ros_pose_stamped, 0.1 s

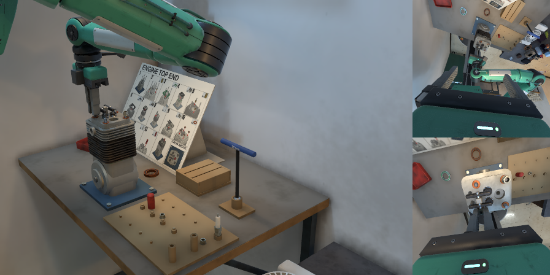R 372 -63 238, 0 0 -100, -24 -97 0, 11. L 604 -61 558, -55 -7 -83, -1 -100 9, 110. Base. Camera -347 -987 610, 74 56 -38, 60 -80 -1
right_pose: {position: {x: 0.3718, y: -0.0630, z: 0.2379}, orientation: {x: 0.993, y: -0.120, z: 0.001, w: 0.002}}
right_gripper: {position: 0.0112}
left_pose: {position: {x: 0.6037, y: -0.0606, z: 0.5584}, orientation: {x: 0.957, y: -0.018, z: -0.288, w: 0.041}}
left_gripper: {position: 0.1100}
base: {forward: 0.0000, left: 0.0000, turn_left: 0.000}

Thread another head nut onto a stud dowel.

right_pose: {position: {x: 0.3711, y: -0.0625, z: 0.2381}, orientation: {x: 0.993, y: -0.120, z: 0.001, w: 0.002}}
right_gripper: {position: 0.0262}
left_pose: {position: {x: 0.6034, y: -0.0604, z: 0.5585}, orientation: {x: 0.957, y: -0.018, z: -0.287, w: 0.041}}
base: {forward: 0.0000, left: 0.0001, turn_left: 0.000}
